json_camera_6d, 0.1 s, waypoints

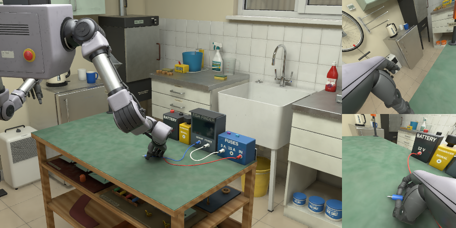R -110 211 1722, -44 84 32, 27 -22 94, 2, tips 16 33 107, 22 56 109, 5 44 74, -11 40 66, -27 38 59. L -731 -83 2003, 15 91 39, 35 31 -88, 96, tips 15 12 123, 26 -105 124, 5 -106 125, -16 -106 122, -40 -102 103. Base. Camera 741, 0 -95 -32
{"right": {"position": [-0.110, 0.211, 1.722], "rotation": [-0.856, -0.500, 0.131, 0.272, -0.220, 0.937], "gripper": 0.002, "thumb": [0.016, 0.033, 0.107], "index": [0.022, 0.056, 0.109], "middle": [0.005, 0.044, 0.074], "ring": [-0.011, 0.040, 0.066], "little": [-0.027, 0.038, 0.059]}, "left": {"position": [-0.731, -0.083, 2.003], "rotation": [0.923, -0.272, 0.274, 0.354, 0.314, -0.881], "gripper": 0.096, "thumb": [0.015, 0.012, 0.123], "index": [0.026, -0.105, 0.124], "middle": [0.005, -0.106, 0.125], "ring": [-0.016, -0.106, 0.122], "little": [-0.040, -0.102, 0.103]}, "base": [0.000, 0.000, 0.000]}

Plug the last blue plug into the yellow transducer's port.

{"right": {"position": [-0.110, 0.213, 1.721], "rotation": [-0.856, -0.500, 0.130, 0.273, -0.223, 0.936], "gripper": 0.000, "thumb": [0.017, 0.045, 0.102], "index": [0.021, 0.045, 0.102], "middle": [0.005, 0.044, 0.071], "ring": [-0.011, 0.040, 0.063], "little": [-0.027, 0.037, 0.056]}, "left": {"position": [-0.731, -0.083, 2.002], "rotation": [0.925, -0.264, 0.272, 0.349, 0.311, -0.884], "gripper": 0.096, "thumb": [0.015, 0.012, 0.123], "index": [0.026, -0.105, 0.124], "middle": [0.005, -0.106, 0.125], "ring": [-0.016, -0.106, 0.122], "little": [-0.040, -0.102, 0.103]}, "base": [0.000, 0.000, 0.000]}
